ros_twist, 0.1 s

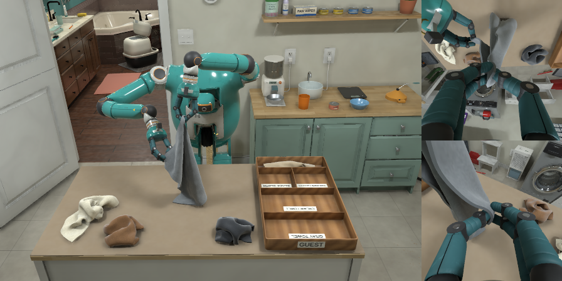R 572 -165 1024, 77 33 -55, 47 -87 13, 0, tips 0 -7 146, 12 6 147, -12 3 147. L 570 -66 1202, 26 -18 -95, 25 96 -12, 0, tips 0 6 143, 12 -6 145, -12 -7 145. Base. Camera 1977 68 1878, -87 -2 -48, 0 100 -3

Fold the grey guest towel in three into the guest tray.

right_twist: {linear: {x: -0.011, y: -0.012, z: 0.040}, angular: {x: -0.19, y: 0.14, z: 0.26}}
right_gripper: {position: 0.000}
right_thumb: {thumb_x: 0.000, thumb_y: 0.000, thumb_z: 0.000}
right_index: {index_x: 0.000, index_y: 0.000, index_z: 0.000}
right_middle: {middle_x: 0.000, middle_y: 0.000, middle_z: 0.000}
left_twist: {linear: {x: -0.002, y: 0.046, z: -0.009}, angular: {x: 0.05, y: -0.01, z: -0.55}}
left_gripper: {position: 0.000}
left_thumb: {thumb_x: 0.000, thumb_y: 0.000, thumb_z: 0.000}
left_index: {index_x: 0.000, index_y: 0.000, index_z: 0.000}
left_middle: {middle_x: 0.000, middle_y: 0.000, middle_z: 0.000}
cmd_vel: {linear: {x: 0.000, y: 0.000}, angular: {z: 0.00}}
